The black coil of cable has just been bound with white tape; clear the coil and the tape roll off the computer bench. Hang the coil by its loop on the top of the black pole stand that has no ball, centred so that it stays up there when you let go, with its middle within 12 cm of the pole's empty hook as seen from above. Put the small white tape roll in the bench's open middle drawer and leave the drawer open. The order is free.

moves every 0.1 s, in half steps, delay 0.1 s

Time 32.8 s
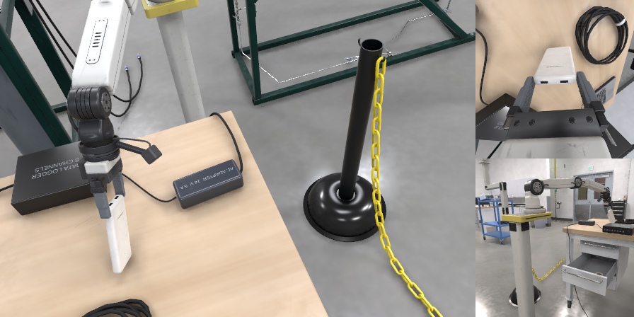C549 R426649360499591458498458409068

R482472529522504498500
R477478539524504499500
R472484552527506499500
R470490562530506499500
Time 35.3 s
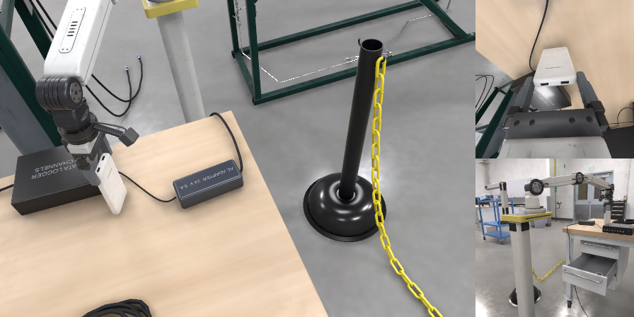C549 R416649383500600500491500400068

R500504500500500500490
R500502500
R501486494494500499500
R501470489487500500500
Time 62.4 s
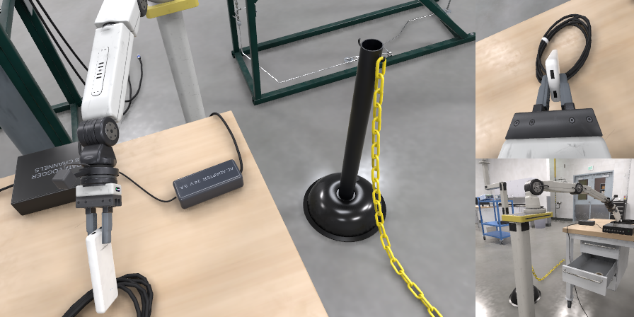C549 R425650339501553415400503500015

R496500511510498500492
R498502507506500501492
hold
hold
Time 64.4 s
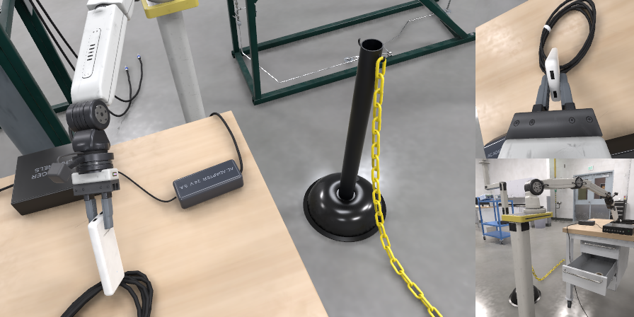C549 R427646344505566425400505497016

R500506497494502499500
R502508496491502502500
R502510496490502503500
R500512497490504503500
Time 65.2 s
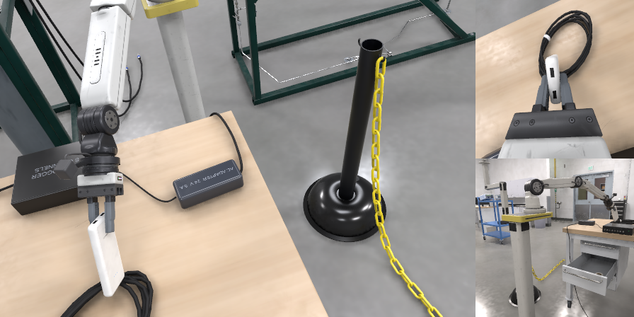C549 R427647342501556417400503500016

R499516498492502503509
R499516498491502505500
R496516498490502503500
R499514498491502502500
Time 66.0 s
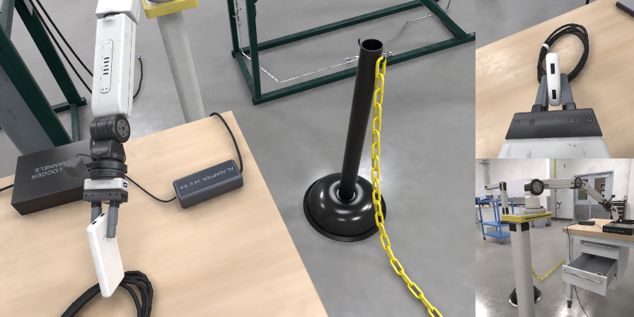C549 R427649341497544410400500503017

R497510502501500502490
R498508501
R500498497500500500500
R497488492500498500492
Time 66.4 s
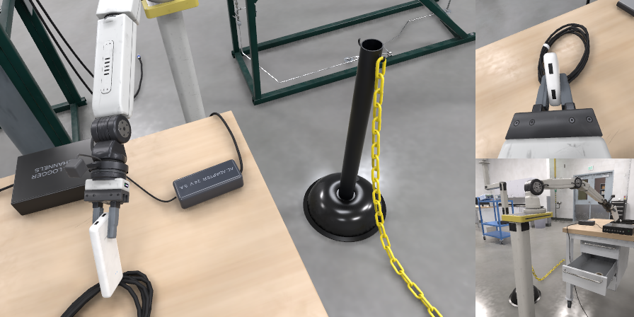C549 R427649341497544410400500503016

R502484486497498500492
R506488482493498501492
R508496484493498501500
R506502485493498501500
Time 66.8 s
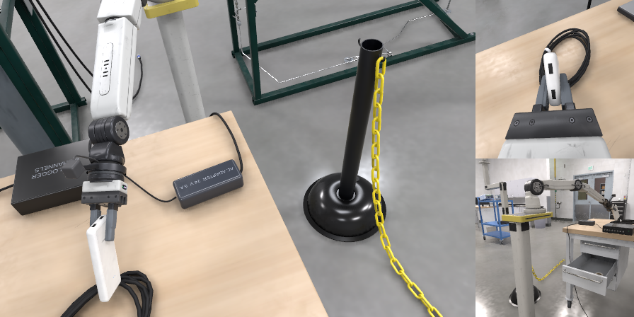C549 R428647338498542409400500502016

R504504486
R504508489494500499500
R502510493494500499500
R502516496
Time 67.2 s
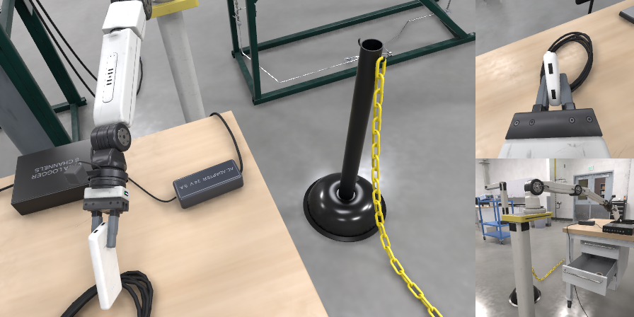C549 R429649336499539408400500501016

R500514497497500500500
R499514498497500500500
R499510498
R499508498497500500500
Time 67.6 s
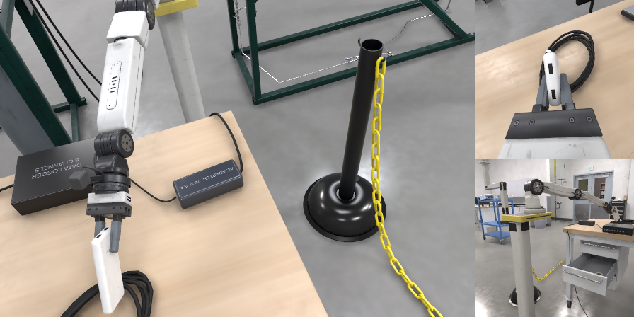C549 R429652335499537407400501501016

R500504500
R501502502500500500500
R501498502503500500500
R500500503506500501500
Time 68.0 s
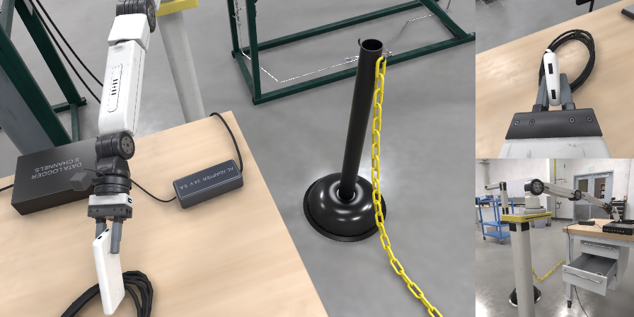C549 R429653335499537407400501501016

R499502506506500501500
R501504507507500499500
R499504511510500500500
R498504517514500499500
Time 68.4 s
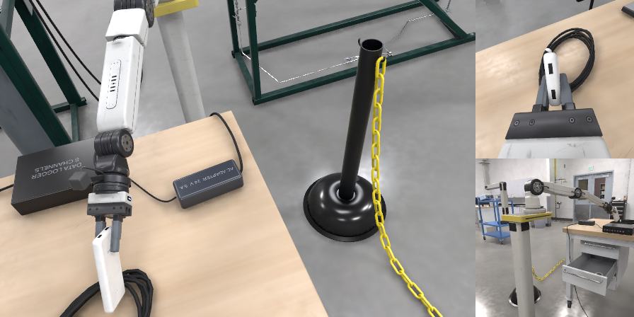C549 R429653336499540408400501501016

R498502520516500498500
R499502521517498499500
R499504524517498499500
R497504525517498499500
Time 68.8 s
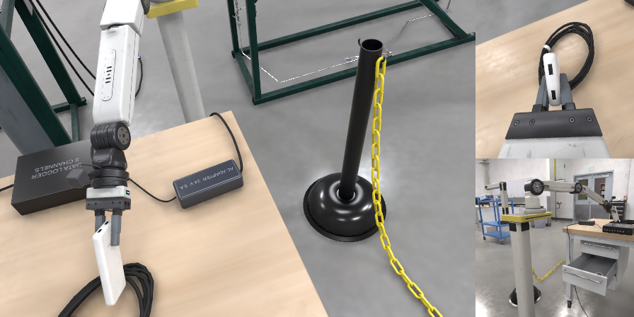C549 R428652339500548412400501501015

R497504525516500498500
R496504524516500498500
R496504518
R497504512510498500500
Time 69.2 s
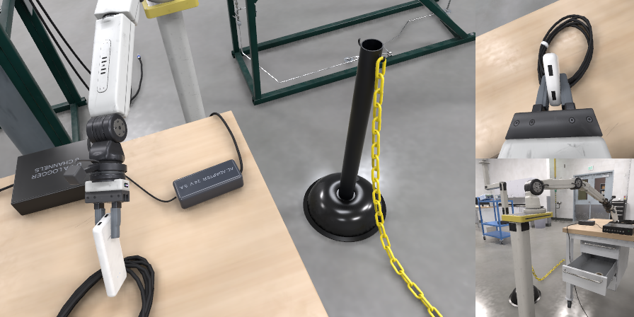C549 R428652343501554416400502500016

hold
hold
hold
R499506508
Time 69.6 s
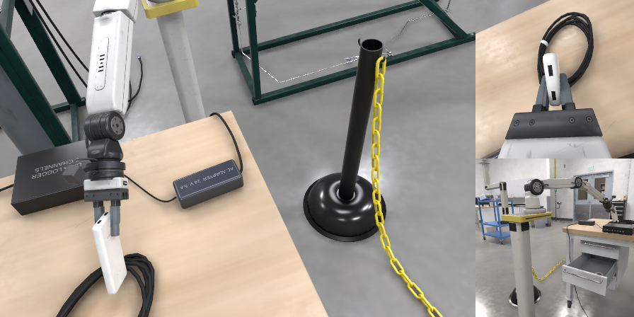C549 R428652343501556417400502500016

R499506511507500499500
R498506517510500500500
R496506521513500500500
R494508525514500499500
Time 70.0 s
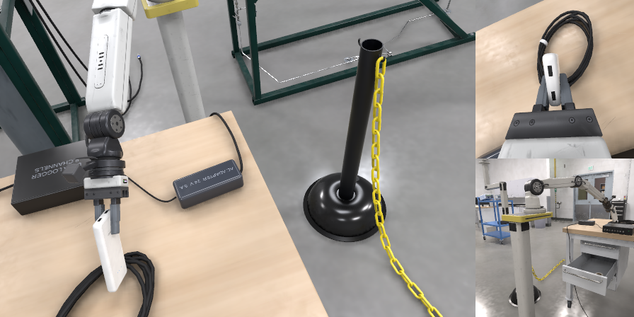C549 R427652345501558418400502500016

R493508526514500499500
R489508531517500499493
R489508534519500498492
R488508537519500498492
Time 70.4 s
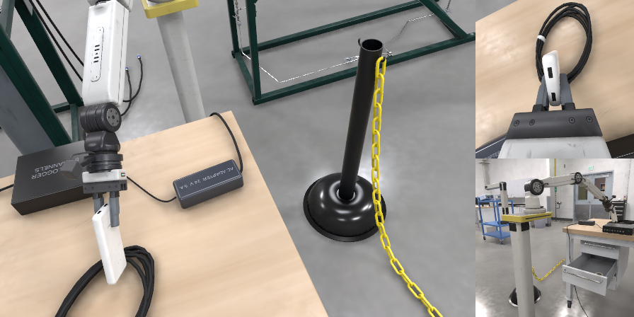C549 R426652349502563423400503500015

R488506537520500500500
R489506541520502500500
R491504543517502499500
R493504546517502499500
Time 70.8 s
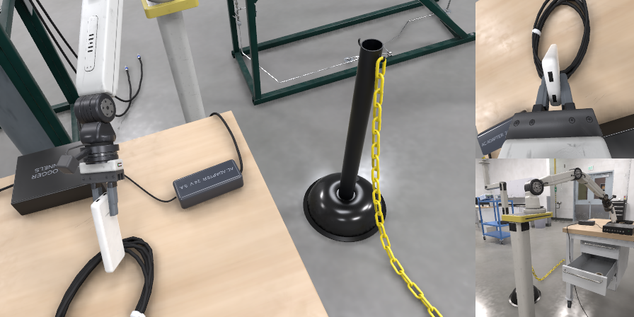C549 R424653356502571429400504501016

R493502546516502500500
R495502545513500500500
R492502542510500500500
R492506539512502499500
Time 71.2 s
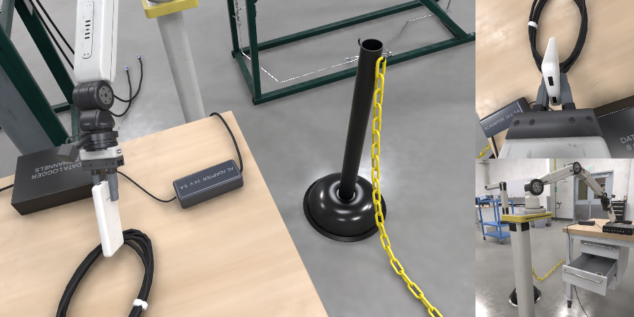C549 R423652364502575434400505502015

R495506532510502500500
R499508521
hold
R499508506506500501500
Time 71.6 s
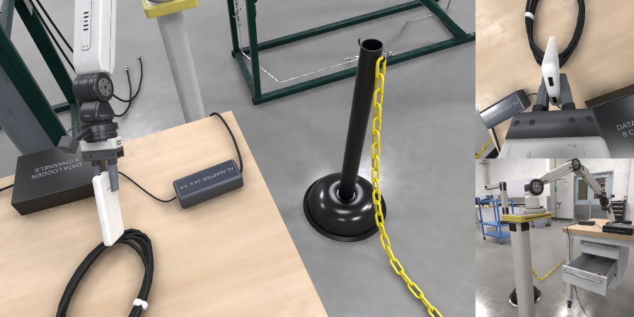C549 R422652369502577436400505503016

hold
hold
hold
R497480512506500501500
R495454519508496501500
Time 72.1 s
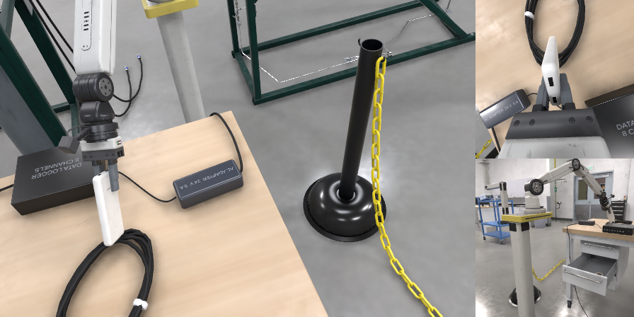C549 R422652369501577436400504503016

R491442517511486501500
R486462521516476500500
R486478524515470496500
R491488527511468491500
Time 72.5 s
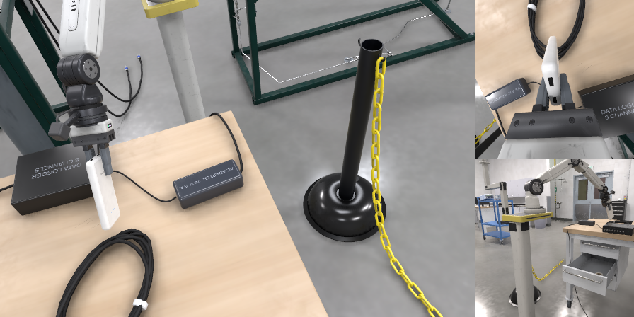C549 R420643374507583445400504494016

R495494532503470488500
R498498537498474484500
R502502542493478485500
R506508546490480487500
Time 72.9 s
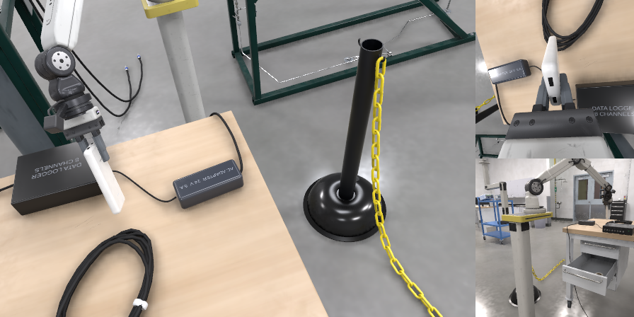C549 R419642381525584451405513473016

R511510550487480487500
R514514550487482490500
R517514548485484491500
R520514548485486494500
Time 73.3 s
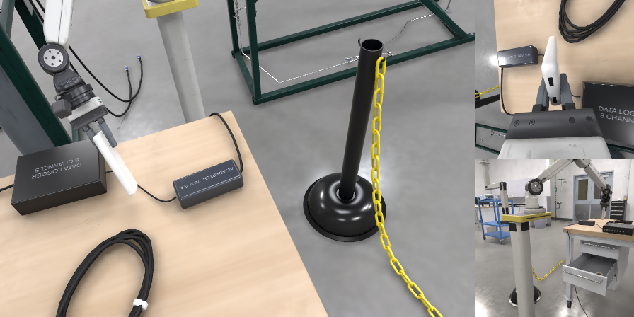C549 R421644391539577449411518459016

R520514548483488495500
R520516551483492498500
R521516550483494501500
R523516548482494504500
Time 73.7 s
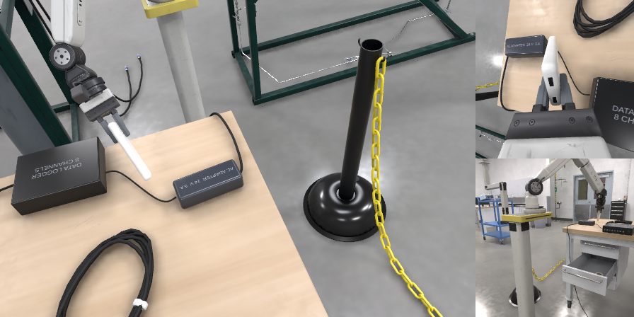C549 R425648402546569444415516449016

R523516545482494506500
R522518544483494508500
R518528536486496508500
R514538527489498509500
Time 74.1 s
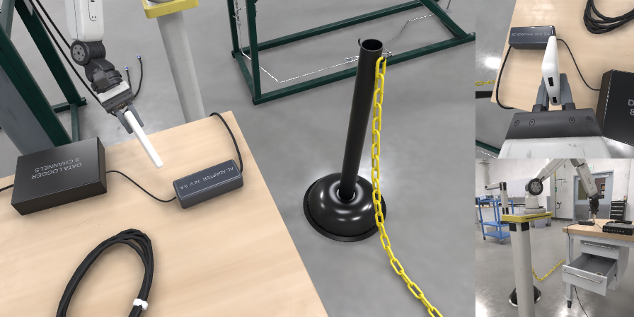C549 R430651412546564438417506445016

R508542514
R502536503
R500522500
hold
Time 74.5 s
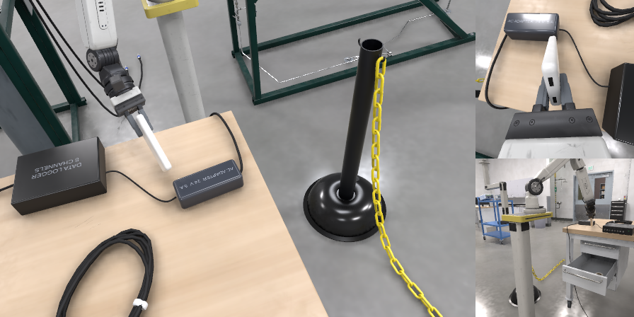C549 R432660415544562435417500444016

hold
hold
R496506508499500498509
R492514516
R487524523500500500500
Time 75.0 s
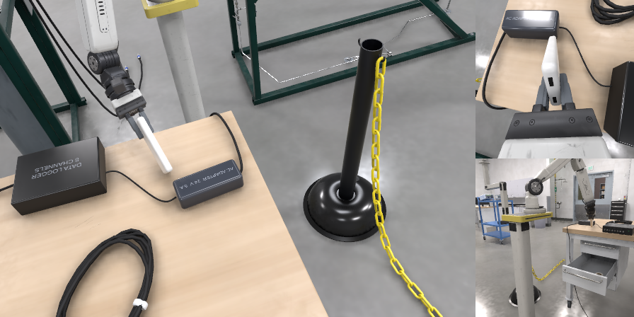C549 R432661416544562435417500444016

R484532525
R486536524
R489538521502500503500
R489538519
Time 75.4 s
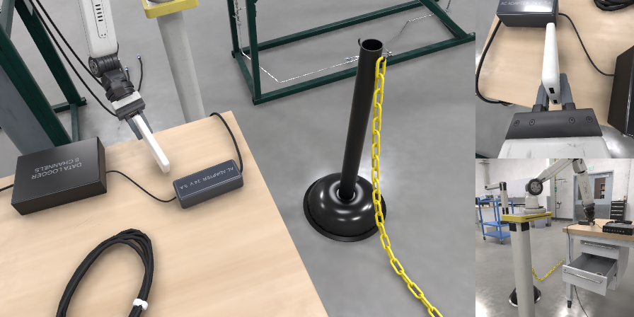C549 R429667421544562435417500444016

R491534515504500502500
R493530511
R496526508
R497520505
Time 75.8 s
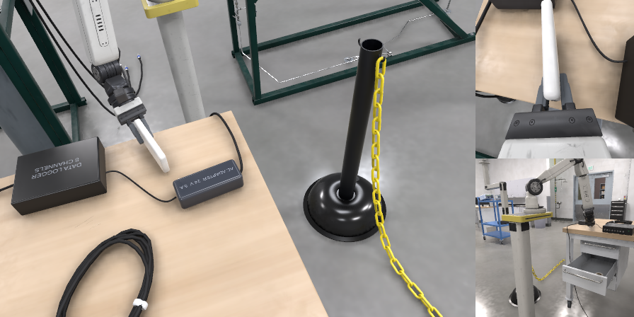C549 R427674424543564436417500444016

R497516502
hold
hold
R498502501
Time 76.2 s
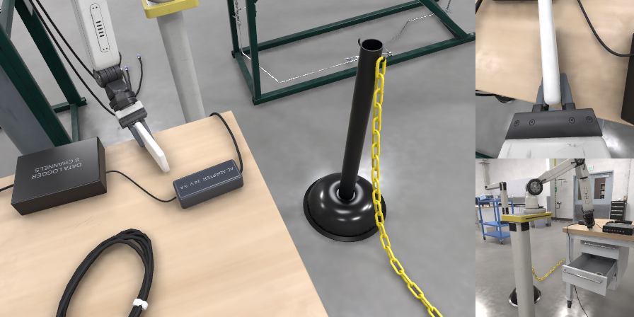C549 R426678425543564436417500444016

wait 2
R500502500500500500515
R501502502500500500510
R500502500
hold
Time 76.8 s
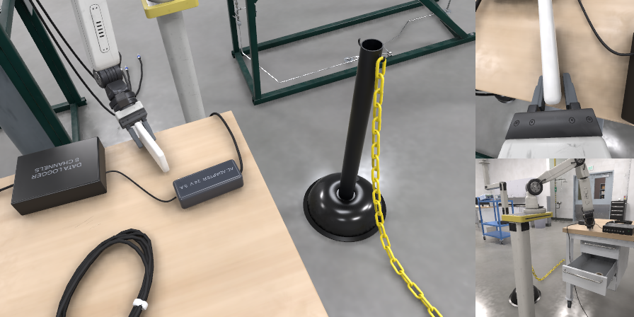C549 R426678425543564436417500444026

R500494500502500503500
R503482500507500505500
R505476496511500507500
R505478493517500512500
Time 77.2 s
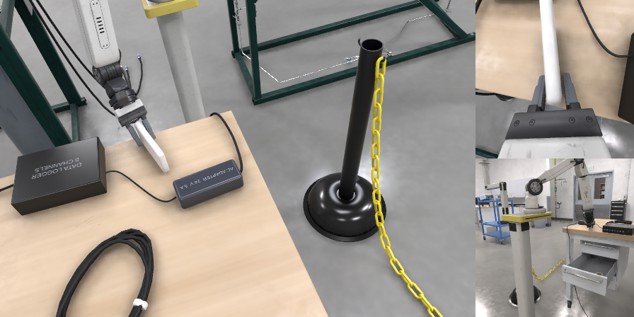C549 R426676425542567438417500444026

R507482489521500514500
R510486487524500514500
R512492486524500514500
R510496487521500514500
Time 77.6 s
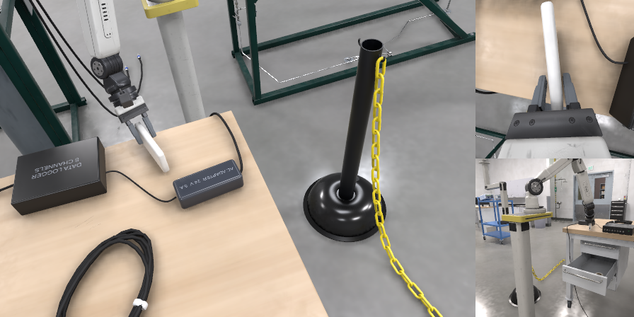C549 R428672423535579450417501444026

R509498488517500512500
R509500488513500510500
R507500487512500509500
R509500488512500509500
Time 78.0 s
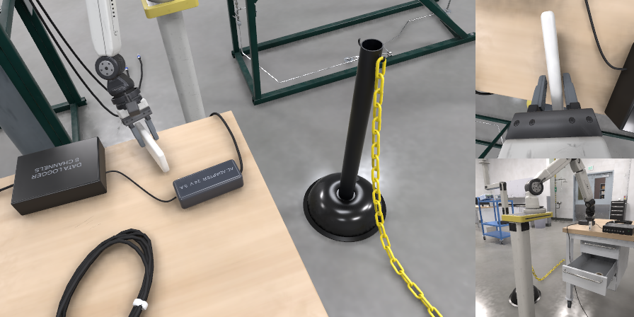C549 R430672420527587460417500444026

R509500488511500507500
R507502489509500505500
R505502491508500504500
R504502492507502505500
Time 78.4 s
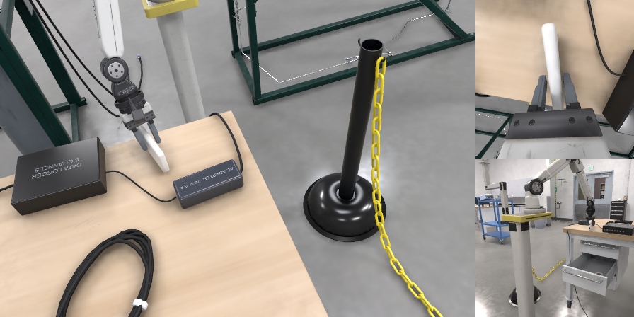C549 R432672417523591467418500443026

hold
R502502499501500502500
hold
hold
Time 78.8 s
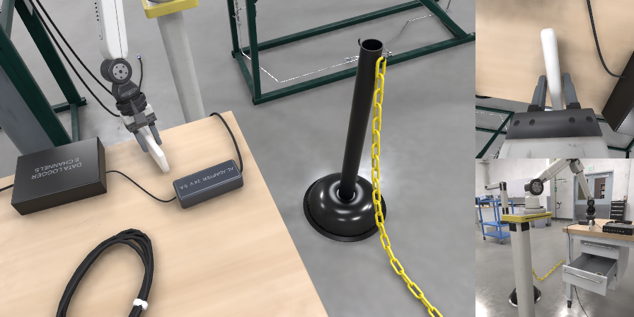C549 R432672417521593469417500444026

R500500500500500500474
hold
hold
hold
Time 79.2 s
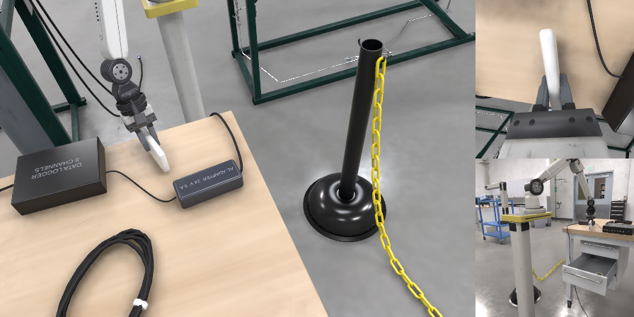C549 R432672416521593469417500444016

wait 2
R497472512502500499500
R491448527503500498500
R478448553509500493500
R466466580514500486500
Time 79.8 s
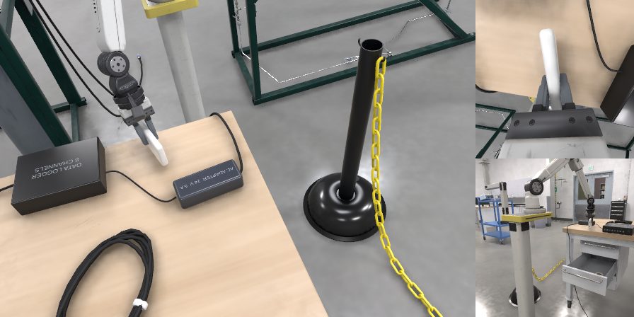C549 R431667419522593470417501444016

R461484596516500482500
R462498601518500481500
R459506603518500481500
R458510602515500480500
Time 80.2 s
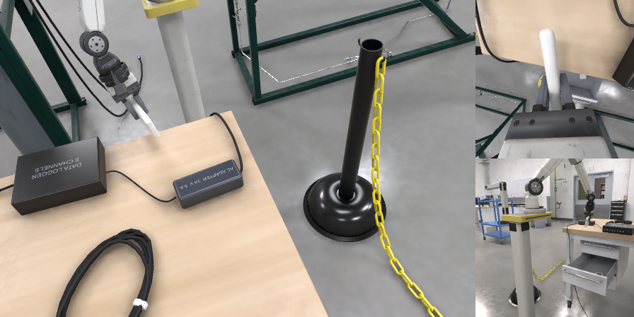C549 R424663438533592480418517445016

R461532589512502480500
R466558573511506479500
R475580553510508480500
R482592532508510484500
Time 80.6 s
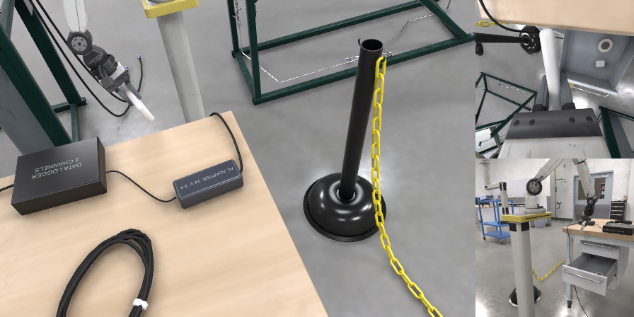C549 R415669457546588488421534449016

R489598519504512486500
R496600514502514486500
R497600510502516486500
R498600507501516489500
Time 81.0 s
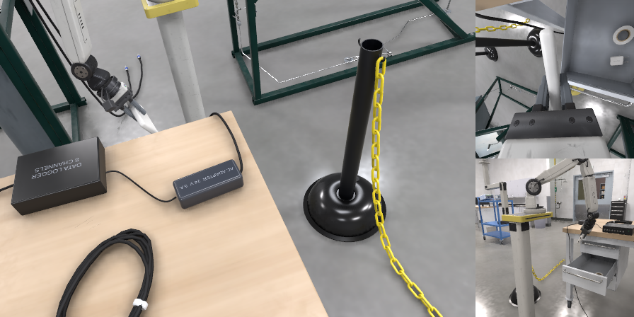C549 R413690462555582487422545457016

R497602502503516490500
R499604498501514492500
R505606493501514492500
R513606487502514493500
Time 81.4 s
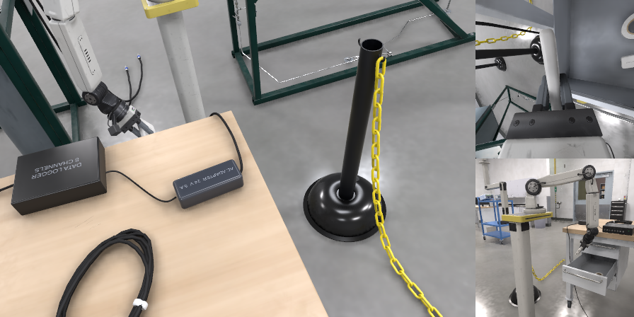C549 R413712463560578482422552467016

R516602485503514495500
R514596486505512496500
R514598489504510499500
R514602489504508499500
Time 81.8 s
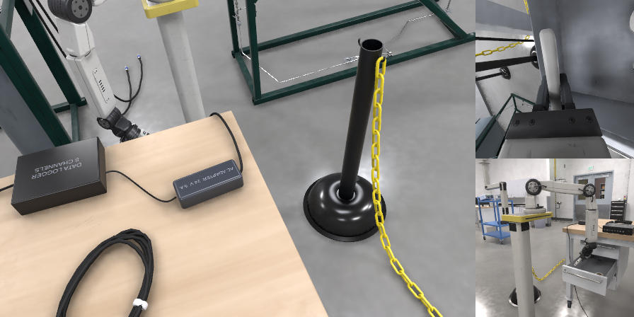C549 R416734460561576478421557476016

R516596488502506499500
R514582489
R511560491
R506540495
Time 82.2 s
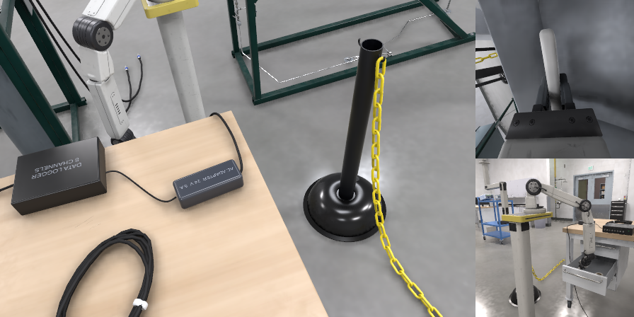C549 R419755457561576476421558480016

R503520498
hold
hold
hold
